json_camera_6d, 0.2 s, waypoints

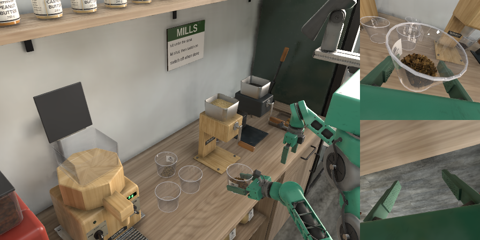R 521 169 1373, -1 86 52, 68 -38 63, 104. L 243 267 1240, -69 -4 72, 68 -38 63, 92. Base. Camera 988, 0 -86 -52
{"right": {"position": [0.521, 0.169, 1.373], "rotation": [-0.737, -0.352, 0.577, 0.676, -0.378, 0.633], "gripper": 0.104}, "left": {"position": [0.243, 0.267, 1.240], "rotation": [-0.247, -0.925, -0.288, 0.677, -0.378, 0.631], "gripper": 0.092}, "base": [0.000, 0.000, 0.000]}

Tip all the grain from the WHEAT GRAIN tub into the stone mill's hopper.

{"right": {"position": [0.521, 0.169, 1.373], "rotation": [-0.737, -0.352, 0.576, 0.676, -0.378, 0.633], "gripper": 0.104}, "left": {"position": [0.243, 0.243, 1.225], "rotation": [-0.246, -0.925, -0.290, 0.676, -0.378, 0.633], "gripper": 0.086}, "base": [0.000, 0.000, 0.000]}
